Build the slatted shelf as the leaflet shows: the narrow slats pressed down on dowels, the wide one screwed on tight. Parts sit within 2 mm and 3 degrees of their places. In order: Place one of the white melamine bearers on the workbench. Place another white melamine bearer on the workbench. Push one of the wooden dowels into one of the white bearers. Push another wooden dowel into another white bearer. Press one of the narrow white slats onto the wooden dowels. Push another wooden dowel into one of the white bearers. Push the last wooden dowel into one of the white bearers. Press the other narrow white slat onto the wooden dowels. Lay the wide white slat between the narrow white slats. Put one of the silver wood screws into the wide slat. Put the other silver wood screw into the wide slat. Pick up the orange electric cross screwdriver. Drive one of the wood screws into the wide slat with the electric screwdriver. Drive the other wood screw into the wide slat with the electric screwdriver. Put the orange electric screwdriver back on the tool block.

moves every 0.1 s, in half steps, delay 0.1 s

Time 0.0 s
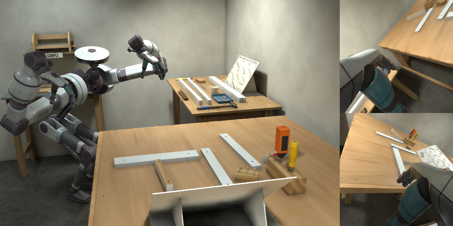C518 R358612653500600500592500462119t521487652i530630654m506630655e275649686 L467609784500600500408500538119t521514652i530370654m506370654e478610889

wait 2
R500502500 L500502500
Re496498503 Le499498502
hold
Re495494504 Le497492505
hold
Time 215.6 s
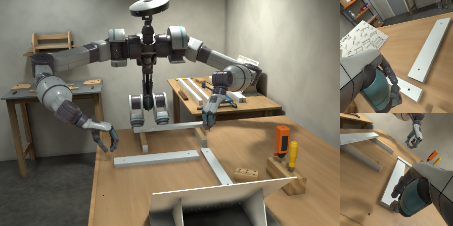C518 R423652596519598503597480515008t522544654i530573655m506572654e331568675 L543641618500600500549500587000t524454633i527432635m509444578e618601735

L491504538502538501500
L492504536502538501500
L495502536502538501500
L495502536502538501500
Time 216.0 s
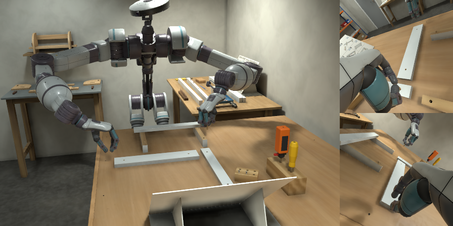C518 R423652596519598503597480515008t522544654i530573655m506572654e331568675 L541641626501600500570500572000t524454633i527432635m509444578e620599738

L495500536502538501500
L494500537502536501500
L493500535502536501500
L496504534502536501500
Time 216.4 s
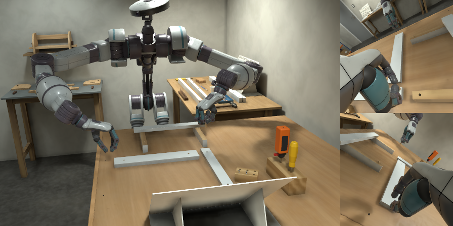C518 R423652596519598503597480515008t522544654i530573655m506572654e331568675 L540641634501600499586500551000t524454633i527432635m509444578e621598740

L495514531502534501500
L494526528502528501500
L496542520502518501500e498508504
L496552512502510501500
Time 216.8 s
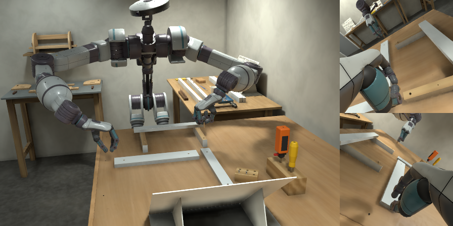C518 R423652596519598503597480515008t522544654i530573655m506572654e331568675 L539645640500600500595500530000t524454633i527432635m509444578e621599741

L499552506
L498546504
L500532500
L501520498
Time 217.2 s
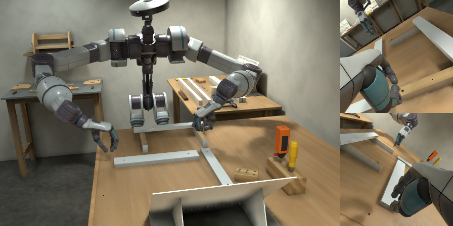C518 R423652596519598503597480515008t522544654i530573655m506572654e331568675 L538655642500600501596500528000t524454633i527432635m509444578e620602742

hold
hold
L500500500
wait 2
L500502500
L502502501499500502500
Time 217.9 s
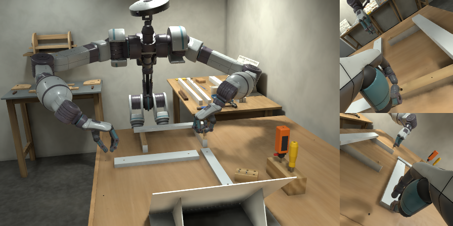C518 R423652596519598503597480515008t522544654i530573655m506572654e331568675 L539657641500600500596500528000t524454633i527432635m509444578e620603742

L502504501498500504500
L502504501497500505500
L500504500499500506500
L500504500499500506500
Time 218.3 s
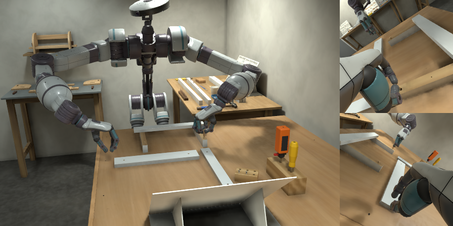C518 R423652596519598503597480515008t522544654i530573655m506572654e331568675 L539657641497600499596503528000t524454633i527432635m509444578e620604743

L500504500499500506500
L502504501499500506500
L502504501499500506500
L501504503
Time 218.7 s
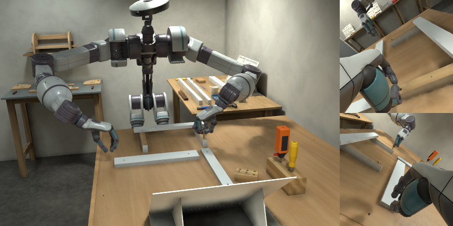C518 R423652596519598503597480515008t522544654i530573655m506572654e331568675 L539658641493600499596507528000t524454633i527432635m509444578e620605745

L500502500498500504500
hold
L500502500
hold
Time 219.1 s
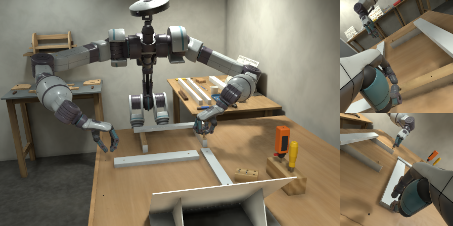C518 R423652596519598503597480515008t522544654i530573655m506572654e331568675 L539658641490600498596510528000t524454633i527432635m509444578e620605746

hold
hold
L500498500
L500496500
hold
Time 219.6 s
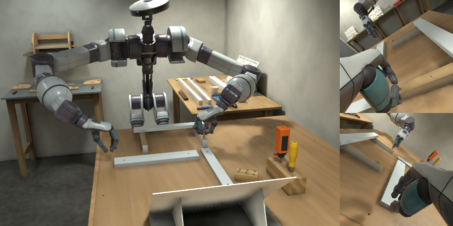C518 R423652596519598503597480515008t522544654i530573655m506572654e331568675 L539659642490600498596510528000t524454633i527432635m509444578e620605746

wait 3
L499500502
L497502501
L498504499
L498506499
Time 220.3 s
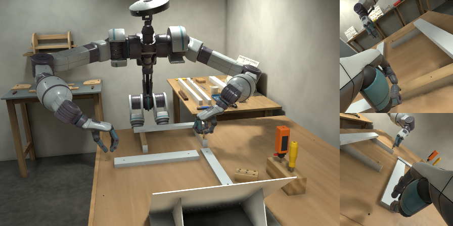C518 R423652596519598503597480515008t522544654i530573655m506572654e331568675 L538658642490600498596510528000t524454633i527432635m509444578e620605746

L500508500
L500508500
L500508500
L500510500
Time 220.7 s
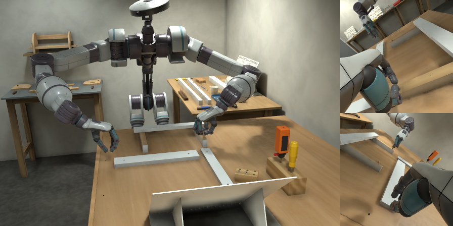C518 R423652596519598503597480515008t522544654i530573655m506572654e331568675 L538660642490600498596510528000t524454633i527432635m509444578e620606746

L501512498
hold
hold
L500508500
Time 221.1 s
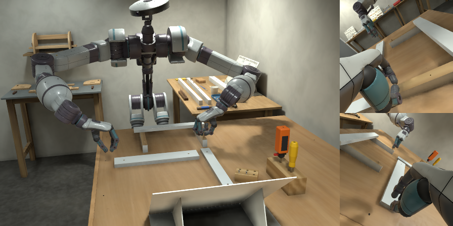C518 R423652596519598503597480515008t522544654i530573655m506572654e331568675 L538660642490600498596510528000t524454632i527432634m509444578e620606746

hold
Lt500497499i501504498
Lt500499500i500501500
L500506500t500501500i500499500
L500504500
L500500500t500501500i500499500
L498490499t500501500i500499500
L498482499t500503500i499497500
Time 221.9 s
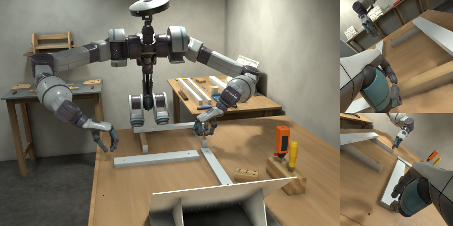C518 R423652596519598503597480515008t522544654i530573655m506572654e331568675 L538661642490600498596510528000t524456633i527430635m509444578e620606746

L499478497t500505500i499496500
L499478497t500503500i499495500m500501504
L501484498m500501507
L501490498m500500507
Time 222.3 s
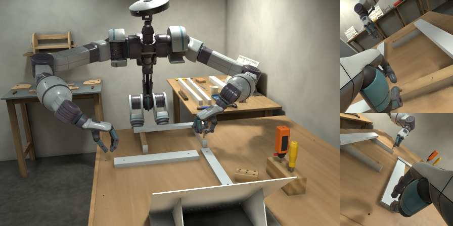C518 R423652596519598503597480515008t522544654i530573655m506572654e331568675 L538657641490600498596510528004t524460633i527426635m509444579e620605745

Lt500500501i500499501m500500508
Lm500500507
Lm500501506
hold
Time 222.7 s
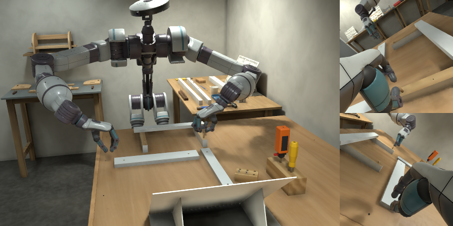C518 R423652596519598503597480515008t522544654i530573655m506572654e331568675 L538655641490600498596510528005t524460633i527424635m509445589e620605745

Lt500498500i500502500
Lt500495500i500505500
Li500505500
Lt500496500i501505500
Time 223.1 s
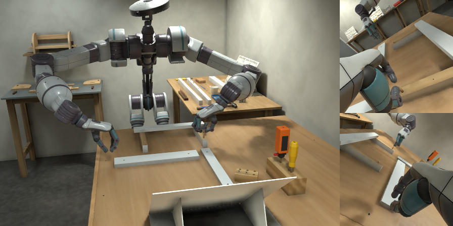C518 R423652596519598503597480515008t522544654i530573655m506572654e331568675 L538655641490600498596510528000t524457633i527427636m509446592e620605745

Lt500497500i501505500
Lt500497500i501505500
Lt500496500i500505500
Lt500496500
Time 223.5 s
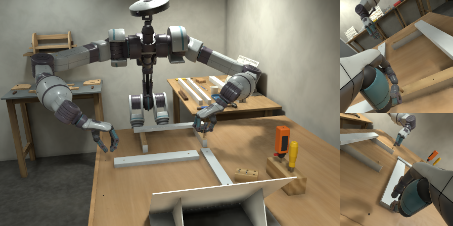C518 R423652596519598503597480515008t522544654i530573655m506572654e331568675 L538655641490600498596510528000t524453634i528433636m509446592e620605745

Lt500500499i500501499
L500502500t501494496i501507496m500500499
L502504501t502486492i503514491m500500496
L502508501t504479487i505520486
L502510501t504477486i505521485m500500496e502496501
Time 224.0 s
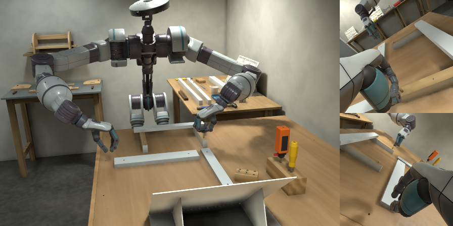C518 R423652596519598503597480515008t522544654i530573655m506572654e331568675 L538656641490600498596510528000t524451632i528436635m509446591e620605745

L499512502m500500496
L499514502m500500496
L497516501m500500496
L500520500m500500496
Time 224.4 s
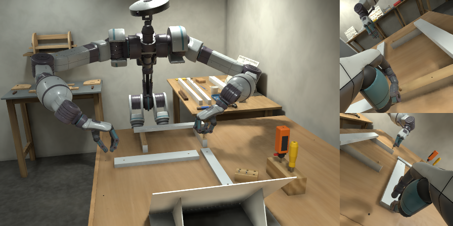C518 R423652596519598503597480515008t522544654i530573655m506572654e331568675 L538658641490599498596510528000t524450632i528437634m509446586e620605746

L500526500m500500496
L500530500m500500496
L500532500m500499497
L500536500i504520487
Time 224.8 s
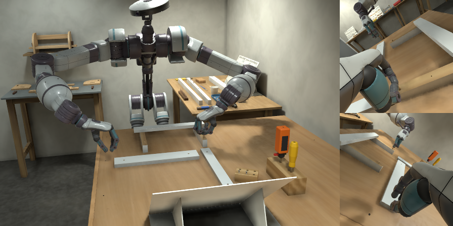C518 R423652596519598503597480516008t522544654i530573655m506572654e331568675 L538659641490599497596510528000t524450632i528437634m509446581e620605746

L500538500m500499499
L500542500
L500544500
L500548500
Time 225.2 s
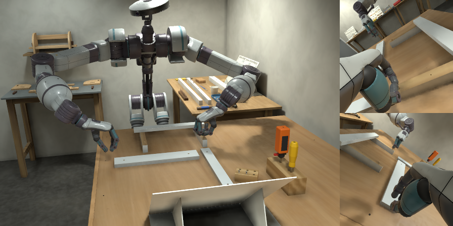C518 R423652597519598503597480516008t522544654i530573655m506572654e332568675 L538661641490599497596510528000t524450631i529437633m509444579e620606746

L500550500t504478488
L501554498
L501554498
hold
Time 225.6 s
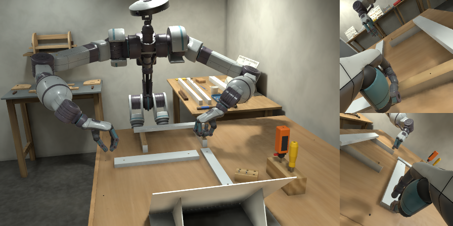C518 R423652597520598503597480516008t522544654i530573655m506572654e332568675 L538662641490599497596510528000t524450631i529436632m509444579e619607746

hold
L500540500
L500528500t500505503i499498503m500501514
L499520502t500501503i499499503
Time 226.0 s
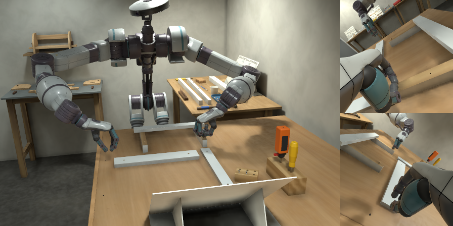C518 R423652597520598503597480515008t522544654i530573655m506572654e331568675 L538662641490599497596510528000t524450631i529436632m509445579e619607746

L499512502
L502510501
L503508499t501498502
L503510499t501500501i500499501
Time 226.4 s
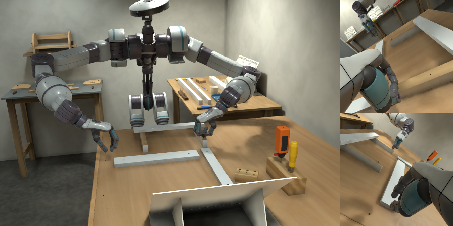C518 R423652596519598503597480515008t522544654i530573655m506572654e331568675 L538661641490600498596510528000t523451632i528435634m509446592e620607746

L505512498t502492496i501508496m500500498
Lt503484491i503516491m500501496
Lt504479487i504521487
L504510500m500500496
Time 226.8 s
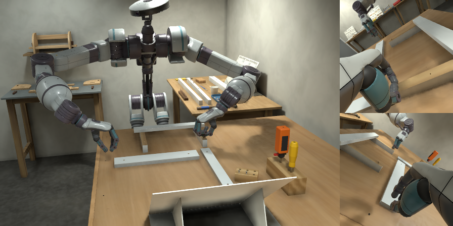C518 R423652596519598503597480515008t522544654i530573655m506572654e331568675 L539662641490599498596510528000t524450632i528436633m509446590e620607746

Lt504479487m500500496
Lm500500496
Li504520487m500500496
Lm500500496
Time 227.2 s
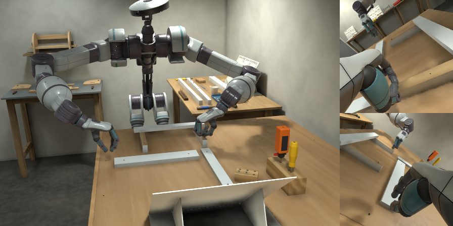C518 R423652596519598503597480515008t522544654i530573655m506572654e331568675 L539662641490599498596510528000t524449632i529436633m509446585e620607746

Lm500500496
Lm500500497
L505510498m500499497
hold
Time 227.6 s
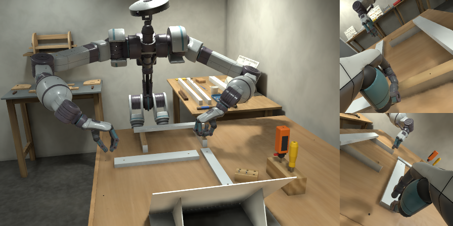C518 R423652596519598503597480515008t522544654i530573655m506572654e331568675 L539662641490599498596510528000t524449632i528436633m509446580e620607746

Lm500498499
hold
hold
hold
L503502499
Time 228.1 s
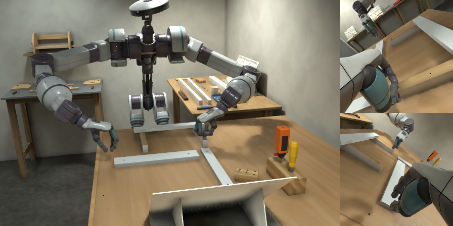C518 R423652596519598503597480515008t522544654i530573655m506572654e331568675 L539662641490599498596510528000t524449632i528436633m509444579e620607746

L504494500
L503486499e505488498
L500476500t505478486
L498470499
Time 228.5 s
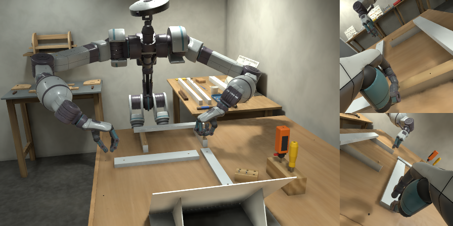C518 R423652596519598503597480515008t522544654i530573655m506572654e331568675 L540660641490600498596510528000t523450632i528437634m509444579e620606746

L496466498
L485462494
L468464492
L445476489501500498500
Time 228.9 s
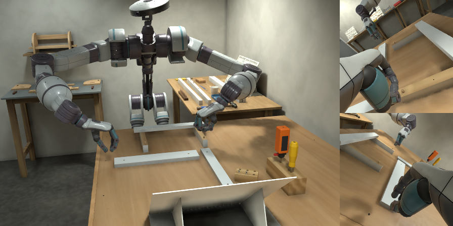C518 R423652596519598503597480515008t522544654i530573655m506572654e331568675 L538653641490600497596510528000t523450632i528436634m509444579e621603745

L423490487502500496500
L408498485e469518443
L401500486502500496500
L401498490
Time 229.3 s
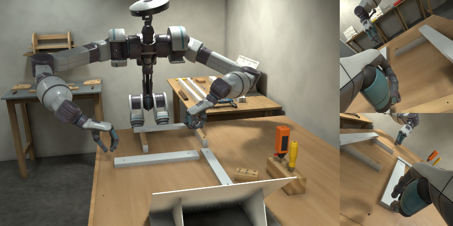C518 R423652596519598503597480515008t522544654i530573655m506572654e331568675 L524650638492600499596508528000t523450632i528436634m509444579e616606735

L400494492499500497500
L401494490499500497500
L397496489500500496500e447514433
L397500486
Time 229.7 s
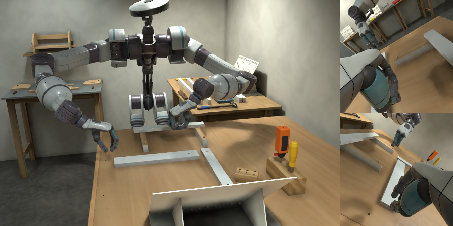C518 R423652596519598503597480516008t522544654i530573655m506572654e331568675 L503649636495600499596505528000t523450632i528437634m509444579e607611723

L400502483499500497500
L403504482499500497500
L405500483500500496500
L409500488
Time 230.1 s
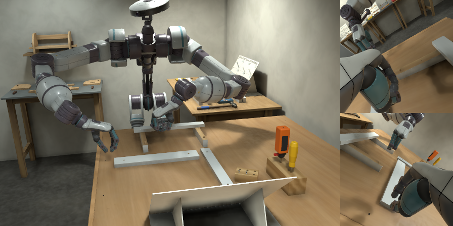C518 R423652596519598503597480515008t522544654i530573655m506572654e331568675 L482649633498600500596502528000t523450632i528437634m509444579e594614709

L420504489499500497500e446504453
L438518492
L455528494
L477538497500500500500
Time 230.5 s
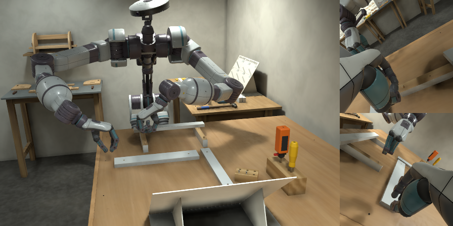C518 R423652596519598503597480515008t522544654i530573655m506572654e331568675 L466651630500600500596500528000t523450632i528436634m509444579e582615699

L490536497
L498530499
L500522500
hold
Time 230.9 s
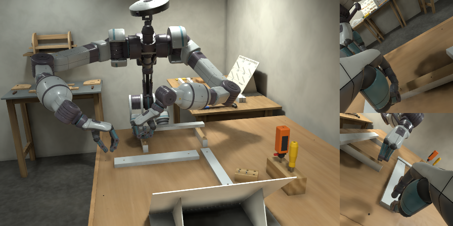C518 R423652596519598503597480515008t522544654i530573655m506572654e331568675 L462658630500600500596500528000t523450632i528436634m509444579e579619699

hold
hold
hold
L501508498
L501514498
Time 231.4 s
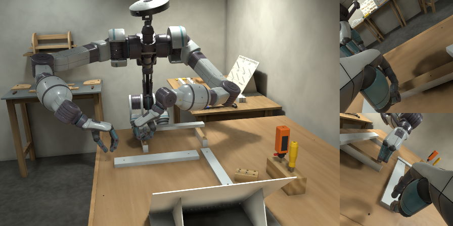C518 R423652596519598503597480515008t522544654i530573655m506572654e331568675 L462659630500600500596500528000t523450632i528436634m509444579e579620699

L500516500
L500514500
L502516501
L502522501
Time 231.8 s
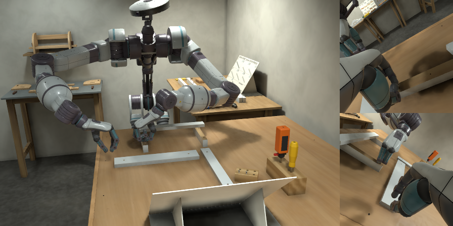C518 R423652596519598503597480515008t522544654i530573655m506572654e331568675 L462661630500600500596500528000t523450632i528436634m509444579e578621700

L502528501
L502534501t505478487
L500540500
L500546500
